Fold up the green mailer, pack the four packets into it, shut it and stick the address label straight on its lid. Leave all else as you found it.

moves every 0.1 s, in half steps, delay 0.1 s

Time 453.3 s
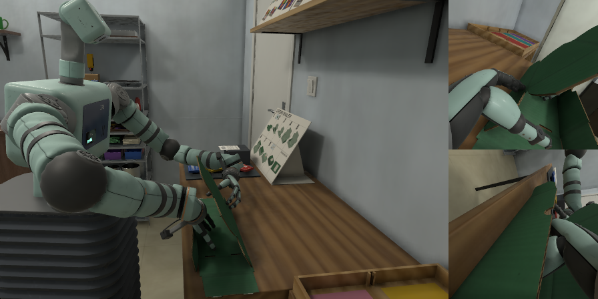C515 R492615438550586510485497599081t513489603i518586605m503590605e443542355 L496605478437540433426497568080t513510603i517420606m503411605e441585555

hold
L497500500
hold
Li500506501
hold
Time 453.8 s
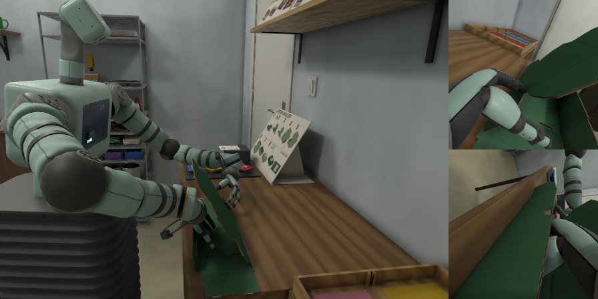C515 R492615438550586510485497599081t513489603i518586605m503590605e443542355 L495605478437541434427498568080t513510603i517420606m503411605e441585556

hold
Li500505501
hold
hold
Li500504500
hold
Li500503500
Li500505501
hold
hold
Li500505501
Li500504501
hold
Li500503500
hold
hold
Li500504501
hold
hold
Li500503500
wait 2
Li500504501
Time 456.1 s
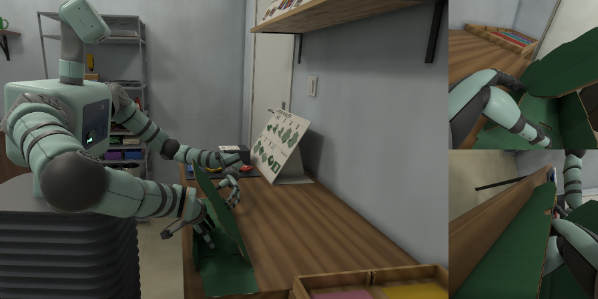C515 R492615438550586510485497599081t513489603i518586605m503590605e443542355 L495605478437541434427497568080t513510603i517420606m503411605e441585556

Li500505501
hold
L498498499
Li499503501
hold
Li499504501
Li500503500
hold
Li500502500
hold
Li500503501
hold
Li500503500
Li500502500
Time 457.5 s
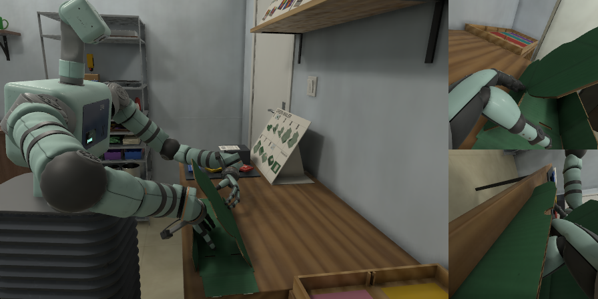C515 R492615438550586510485497599081t513489603i518586605m503590605e443542355 L495605478437541434427497568080t513510603i518420606m503411605e441585556

Li500501500
Li500503501
hold
Li500503500
Li500502500
hold
Li499503501
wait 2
Li500502500
hold
Li500501500
Li500502500
Li500501500
Li500503501
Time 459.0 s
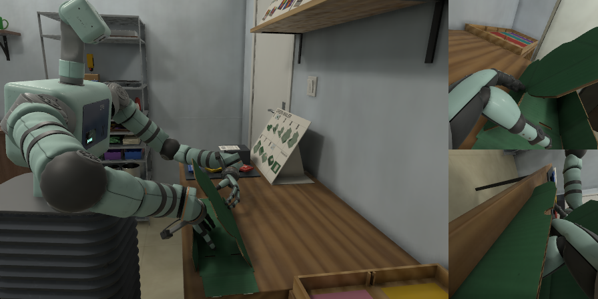C515 R492615438551586510485497599081t513489603i518586605m503590605e443542355 L495605478437541434427497568080t513510603i517419606m503411605e441585556

Li500504501
hold
Li500502500
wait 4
Li499503501
hold
hold
hold
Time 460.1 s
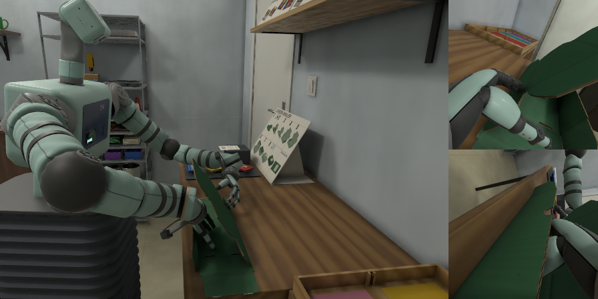C515 R492615438551586510485497599081t513489603i518586605m503590605e443542355 L495605478437541434427497568080t513510603i517419606m503411605e441585556

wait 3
Li500502500
hold
Li500501500
L496500499502504494500i500502500
L494502501504508491500
L494504498504508491500i500503501
L494502498506508489500i500504501
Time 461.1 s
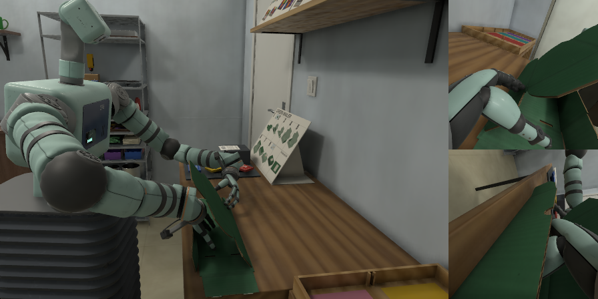C515 R492615438551586510485497599081t513489603i518586605m503590605e443542355 L495606478437546437429500571080t513510603i518419606m503410605e441585555

L494502498506508489500
L494504498507506490500i500503500
hold
Li499504501
Li499506501
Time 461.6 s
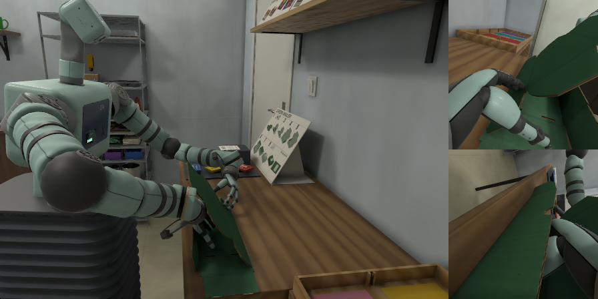C515 R492615438550586510485497599081t513489603i518586605m503590605e443542355 L494607478438553441432502573080t513510603i518419606m504410605e442584556

hold
Li499505501
Li499504501
hold
Li499505501
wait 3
Li499504500
hold
hold
Li499504501m499500501
hold
Li499505501
Li499506501
hold
Lm500501500
Li499506501
hold
hold
Lm500501499
hold
Ri505487502
hold
Li499505501
Lm500500501
hold
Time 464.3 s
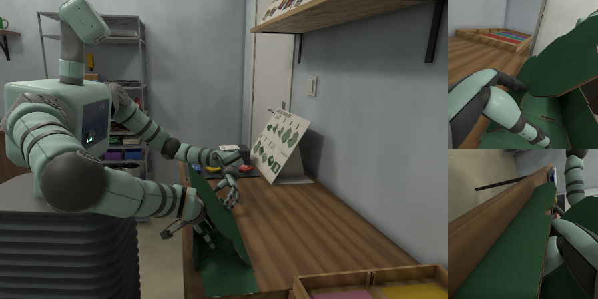C515 R492615438550586510485497599081t513489603i518586605m503590605e443542355 L494607478438553441432502573080t513510603i517419606m503410605e442584556

hold
hold
Li499504501
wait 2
Li500503500
hold
Li500502500
Lm500500499
L496502499501504498500
L494502501504506495500
L493504500508506493500
L492506497509506492500i499504501m500501501
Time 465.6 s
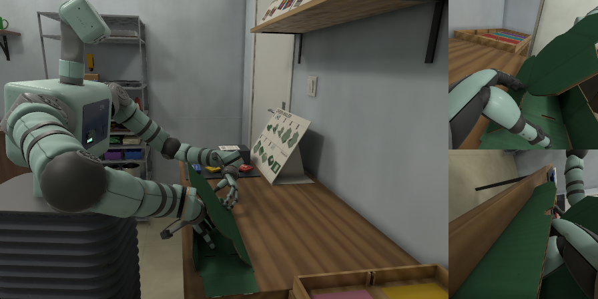C515 R492615438550586510485497599081t513489603i518586605m503590605e443542355 L494607479439555444434503575080t513510603i518417606m503409604e442584556

L494506498508506493500
Lm500502501
L494504498503502500500i498505501
hold
Lm500503501
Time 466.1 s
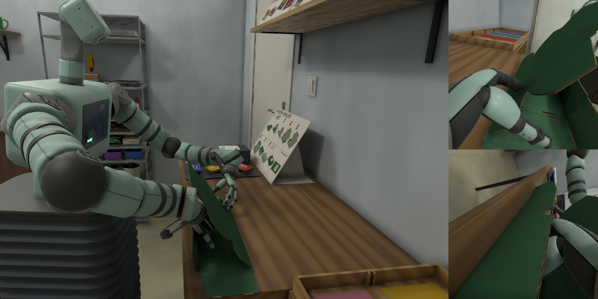C515 R492615438550586510485497599081t513489603i518586605m503590605e443542355 L494607479440560447436504576080t513510603i518417606m504409605e442583556

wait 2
Lm500504501
hold
Ri506487503
L496504499500502503500
L497502500498498509500m500504501
L500500500495496514500m500505501
L503498500492494514500
L503498500492492514500
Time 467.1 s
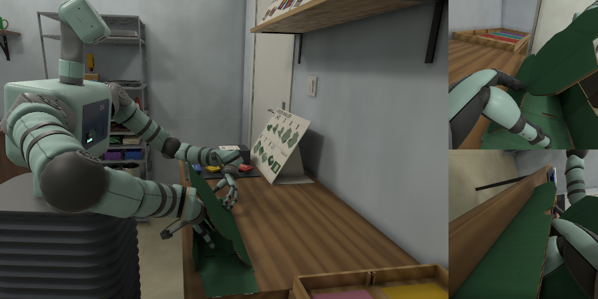C515 R492615438551586510485497599081t513489603i518586605m503590605e443542355 L494607478438553442433503574080t513510603i517419606m504411605e442584555

L503496500492492517500
L504494501494490518500
L506492499495490516500i499502500
L507492500495490516500i500501500m499501500
L507492500494488518500m499500500
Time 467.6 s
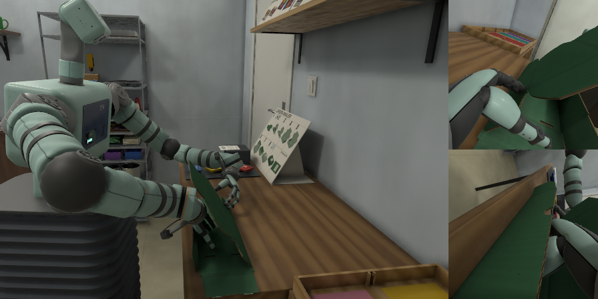C515 R492615438551586510485497599081t513489603i518586605m503590605e443542355 L495605478437541434427498568080t513510603i516420606m504413606e441585555

L508494499494488518500m500498500
L508494499495488516500m500497499
L508492499497488518500
L508494499497488518500i501500500
L508496499498488516500
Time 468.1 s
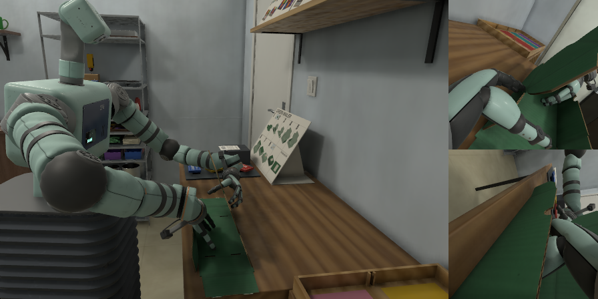C515 R492615438551586510485497599081t513489603i518586605m503590605e443542355 L498603478439527425421488560080t513510603i517420606m503411605e440585556

L508494499499490517500
L510494497499490517500
L510496497501490516500
L508498499502490514500
L508498499503490512500i499500500
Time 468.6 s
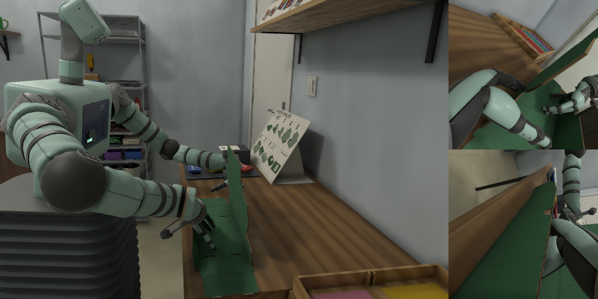C515 R492615438551586510485497599081t513489603i518586605m503590605e443542355 L501602477444518419418475552080t513510603i518420606m503410605e441585557

L510498497502490514500
Ri505488502 L512498497502488517500
L514500498504486518500i500497499
L511506506505486516500i501493498e504488511
L509510514505488514500i501492498
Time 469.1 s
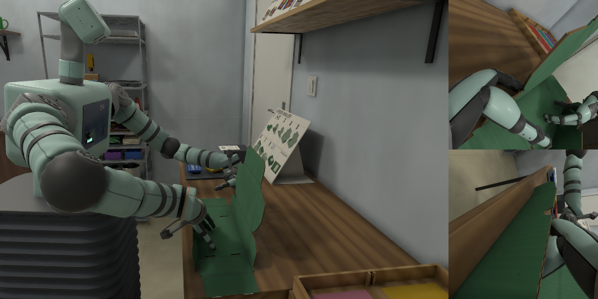C515 R492615438551586510485497599081t513489603i518586605m503590605e443542355 L504603477451512414418462542080t513510603i517418606m503410605e441583558

L503508512504494508500
L499502504502498504500
L500498500i500499500
hold
hold
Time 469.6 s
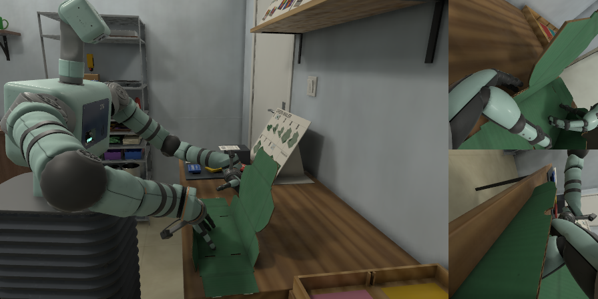C515 R492615438550586510485497599081t513489603i518586605m503590605e443542355 L505604479454511412418456537080t513510603i518411604m503410605e441582560

hold
L500500500
L502500501
hold
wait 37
L495498514505502494500
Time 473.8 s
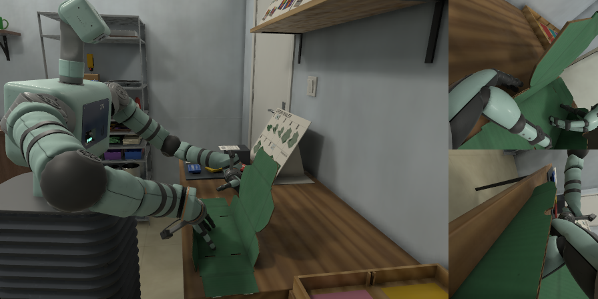C515 R492615438550586510485497599081t513489603i518586605m503590605e443542355 L506604479454511412418456537080t513510603i518411604m503410605e441582560

L489498527507504488500
L489500532508504486500
L491500531511504486500
L491498531511504486500
L489498532510504487500
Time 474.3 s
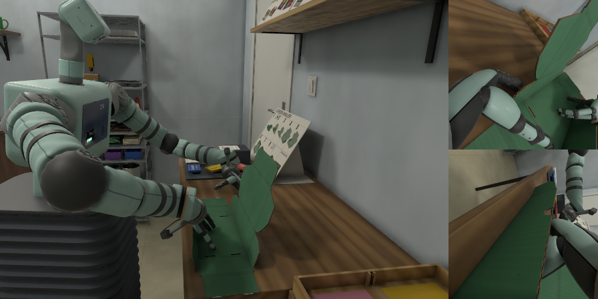C515 R492615438551586510485497599081t513489603i518586605m503590605e443542355 L503605488453525415414464536080t513510603i518411604m503410605e438581566

L480498520506504492500
L470498507502502497500
L467494497502500497500
L466492492504500495500
L468492486504500495500
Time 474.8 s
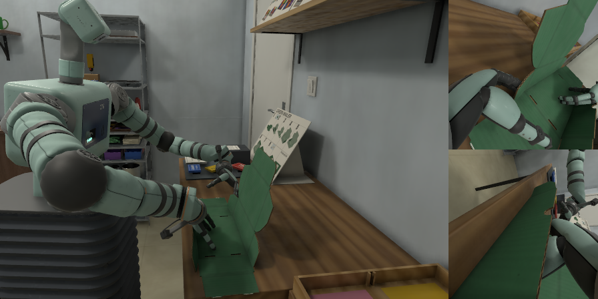C515 R492615438550586510485497599081t513489603i518586605m503590605e443542355 L496604490455532417412467535080t513510603i518409604m503410605e432581573

L470492480502502497500
L474490475502502497500i500502501
L479492471504500495500i501503501
L484494468504500495500
L488494463504500495500
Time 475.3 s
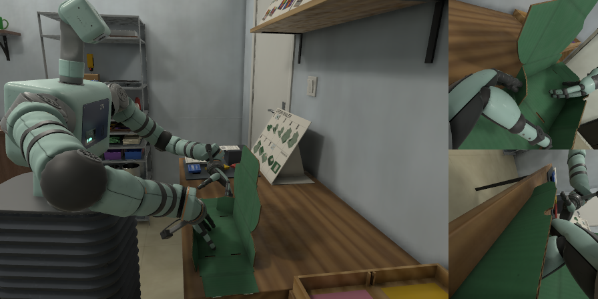C515 R492615438550586510485497599081t513489603i518586605m503590605e443542355 L489603483456537418411470534080t513511603i517410604m503410605e431581574

L492494461506492495500i501502501
L497496458506484495500
L500498457506478495500
L504500458508476496500
L509502464509476494500i501500500
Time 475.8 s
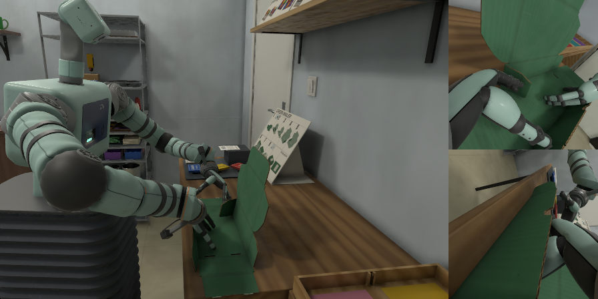C515 R492615438551586510485497599081t513489603i518586605m503590605e443542355 L489603472471544415406472518080t513510603i518413605m503410605e433583570

L513502470509478494500
L513500473508480496500i501498499
L511500476508480496500
L511500478508482496500
L511502483507486498500i500497499
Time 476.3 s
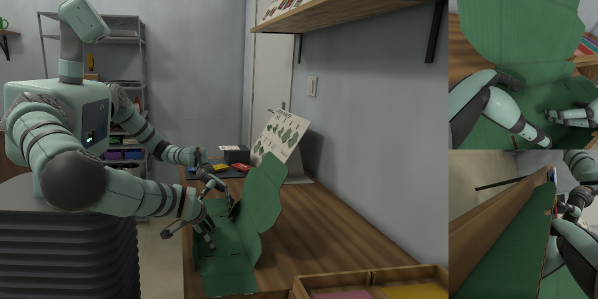C515 R492615438551586510485497599081t513489603i518586605m503590605e443542355 L494604465490552415403475496080t513510603i519414605m503411605e432590560

L507502490506492499500i499497499m501499500
Li499497499
hold
hold
Lm500499501
hold
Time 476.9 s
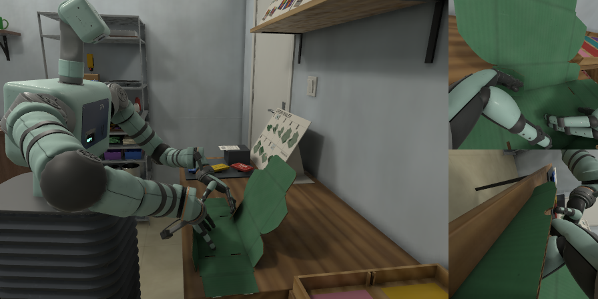C515 R492615438551586510485497599081t513489603i518586605m503590605e443542355 L494604464492553416403475494080t513510603i518411604m504411605e432591557

hold
hold
hold
Lm500499499
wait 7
L493496510494506501500
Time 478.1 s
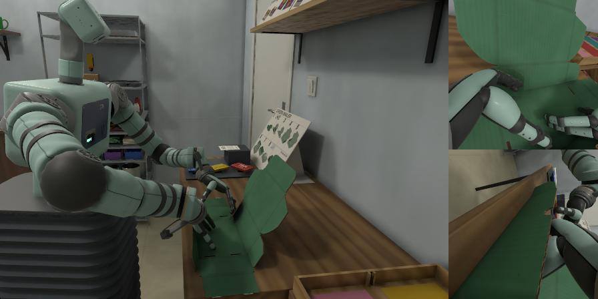C515 R492615438551586510485497599081t513489603i518586605m503590605e443542355 L494604464491553416403475494080t513510603i518411604m504410605e432591557

L485496519493516502500
L483496522492520504500
L486494522490520503500m500501500
L489494524492518504500m500501500
L492496527492518504500
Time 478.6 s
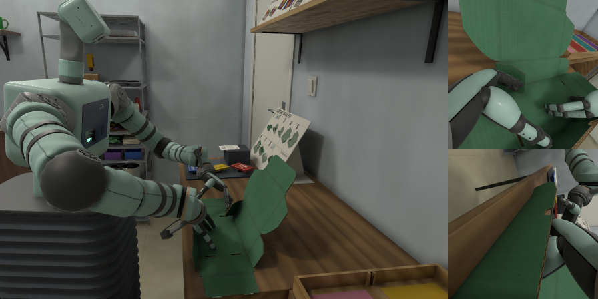C515 R492615438551586510485497599081t513489603i518586605m503590605e443542355 L490603470477547415404473511080t513510603i518411604m504410605e432585568

L492496527492518504500
L494496528494520505500
L498498536494524505500
L499498544492522504500
L493492532497506498500
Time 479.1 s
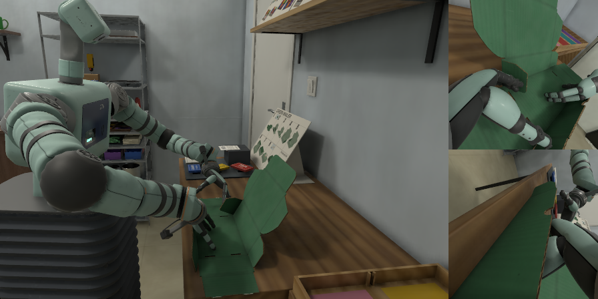C515 R492615438550586510485497599081t513489603i518586605m503590605e443542355 L488603479459539418409471531080t513510603i518411604m504410605e433578575

L486488515503490492500
L482488507506482489500
L481488505507480488500
L482488504505480486500
L483490502504482488500
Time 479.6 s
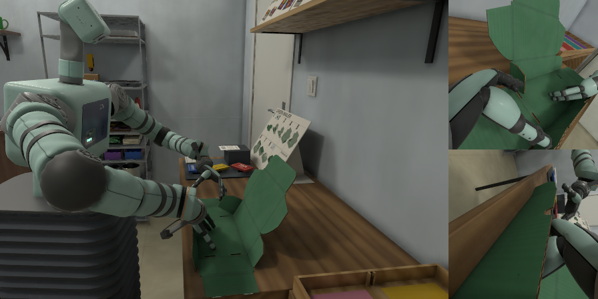C515 R492615438551586510485497599081t513489603i518586605m503590605e443542355 L485601482476547415403480516080t513510603i518411604m504410605e426578581

L492492501503488492500
hold
hold
hold
hold
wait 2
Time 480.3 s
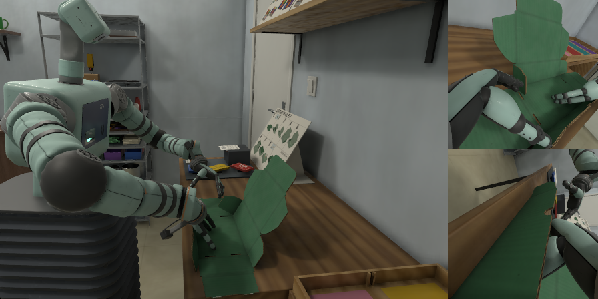C515 R492615438551586510485497599081t513489603i518586605m503590605e443542355 L484600483483549414402483510080t513510603i518411604m504410605e423580580

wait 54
L516500509494508508500
L534502518489514517500
L545502524487514520500
L544500521487512517500
L541500522487514517500
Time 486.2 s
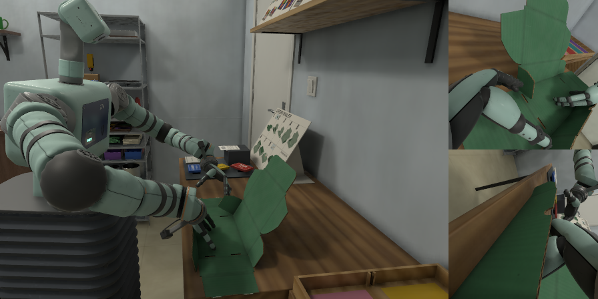C515 R492615438550586510485497599081t513489603i518586605m503590605e443542355 L492600487468537413407472522080t513510603i518411604m504410605e431573581

L539502518485514519500
L542504504487510517500
L543508490491506516500
L545512484493504515500
L544514478493502515500
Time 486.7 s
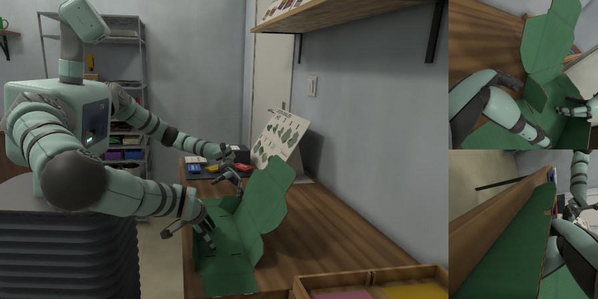C515 R492615438550586510485497599081t513489603i518586605m503590605e443542355 L503602488455521413415460535080t513510603i518411604m504410605e440576570

L526514462491498516500
L506512449491494516500
L497506465494494508500
hold
hold
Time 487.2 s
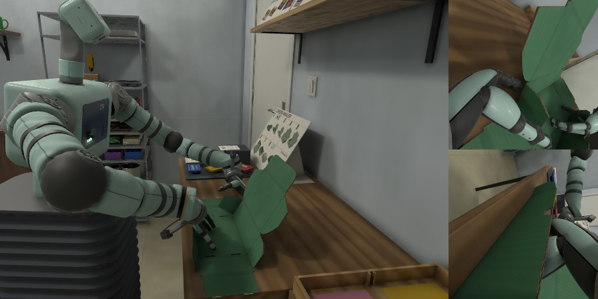C515 R492615438551586510485497599081t513489603i518586605m503590605e443542355 L506605479455511411418455535080t513510603i518411604m504410605e443579562

L500500500
hold
hold
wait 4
L495492496499504494500
L489488494497510488500
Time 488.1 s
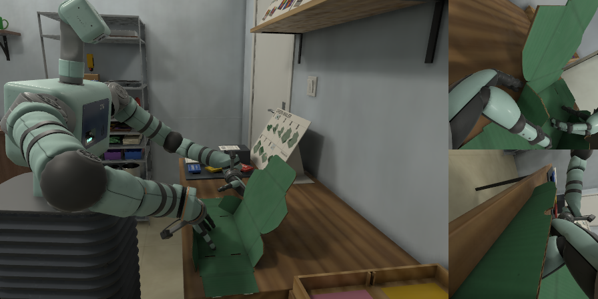C515 R492615438550586510485497599081t513489603i518586605m503590605e443542355 L506605479455512412418456536080t513510603i518411604m504410605e443579562

L487490497494514485500
L484492501495514484500
L484494501496512482500
L486498502496512482500
L489500502497512485500
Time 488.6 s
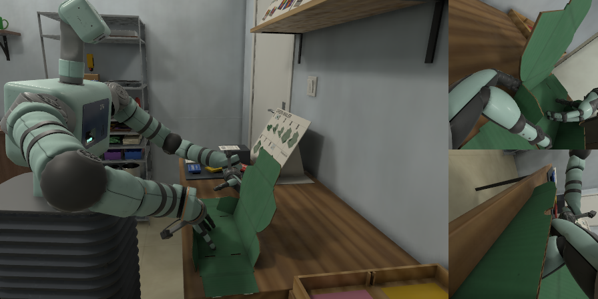C515 R492615438550586510485497599081t513489603i518586605m503590605e443542355 L502603479447516417417470547080t513510603i517410604m504410605e442581561

L490500500498510489500
hold
hold
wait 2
Li501502501
hold
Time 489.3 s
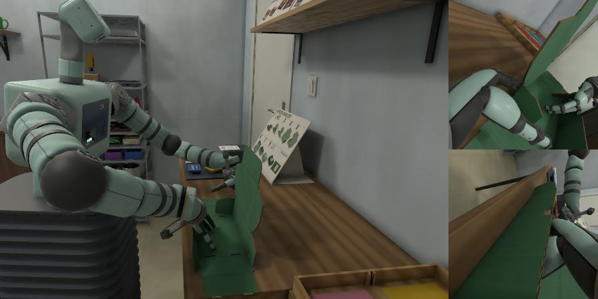C515 R492615438550586510485497599081t513489603i518586605m503590605e443542355 L501604479444518419418476552080t513511603i518410604m504410605e442581560

hold
hold
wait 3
Li500501500
hold
Li499501500
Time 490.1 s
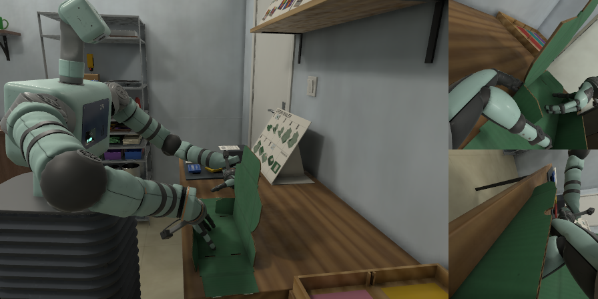C515 R492615438550586510485497599081t513489603i518586605m503590605e443542355 L501604479444518419418476552080t513511603i518412605m504410605e442581560

hold
hold
L504498498501496506500i500498499
L507496498502492511500i500497499
L508496499502490514500
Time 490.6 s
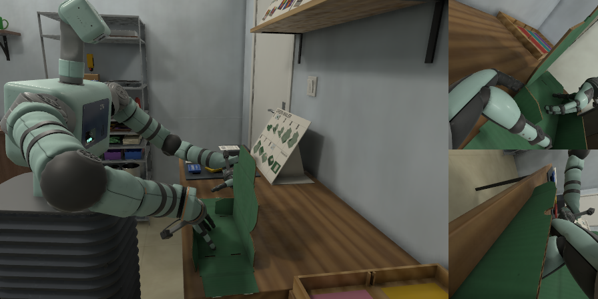C515 R492615438550586510485497599081t513489603i518586605m503590605e443542355 L502604479445517418418473550080t513510603i517415605m504410605e442581560

L510496497503488515500
L513498500505486516500
L515500507505486516500
L508498519507492508500
L501494528508498496500
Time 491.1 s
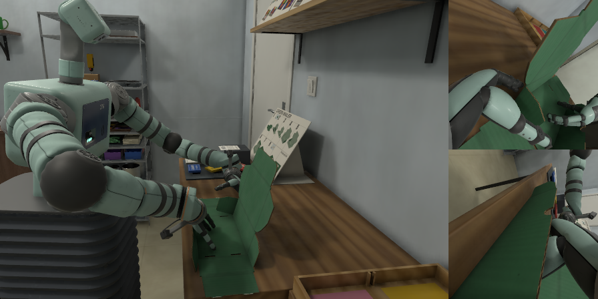C515 R492615438550586510485497599081t513489603i518586605m503590605e443542355 L505604480453513413417460539080t513510603i518412605m504410605e442579563

L498492536510500490500
L496492535510500490500
L497492520505500494500
L500496507
hold
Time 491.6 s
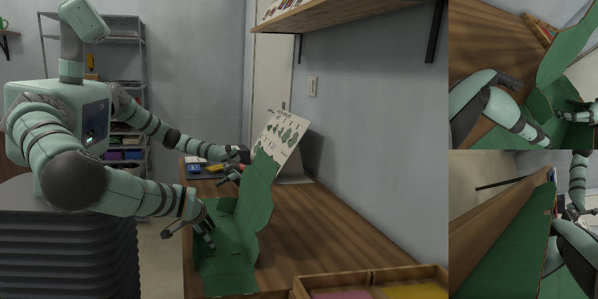C515 R492615438551586510485497599081t513489603i518586605m503590605e443542355 L505602487454522414414463536080t513510603i518412605m504410605e440577569

hold
hold
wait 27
L488494503506494489500e487492523
L475488506509488479500
L470486507508484476500
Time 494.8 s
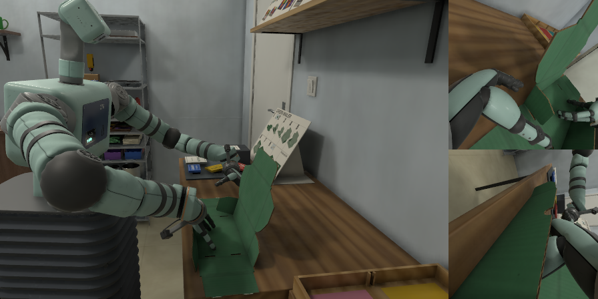C515 R492615438550586510485497599081t513489603i518586605m503590605e443542355 L503602488458527413411466532080t513510603i518412605m504410605e437575574

L469488504508484476500
L471488505508486476500
L471488505508486476500
L469486504508486476500
L468484503508486476500
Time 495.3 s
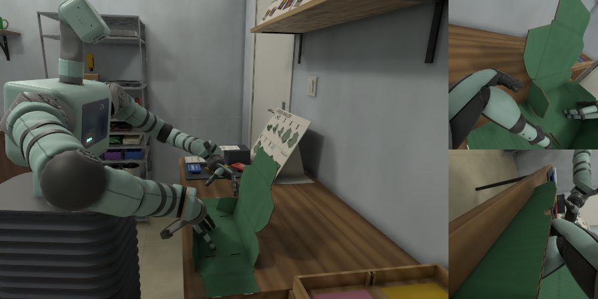C515 R492615438550586510485497599081t513489603i518586605m503590605e443542355 L496599490480541411402486516080t513510603i517412605m504410605e428572584

L466484502508486476500
L467486500509486474500
L467496497511484478500
L466502495512480481500
L465506493513480483500
